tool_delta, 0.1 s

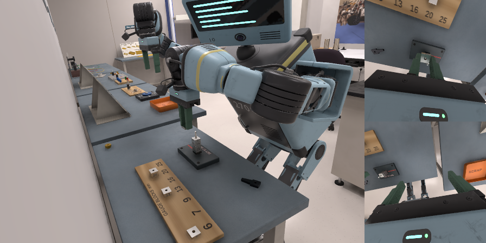R -139 141 959, 0 100 1, -46 -1 89, 110. L -15 290 683, -2 100 0, -50 -1 87, 23. Base. Camera 439, -4 38 92, 100 10 0

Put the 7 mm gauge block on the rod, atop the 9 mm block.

R500500499500500500500 L464514501500499504477 B500500500
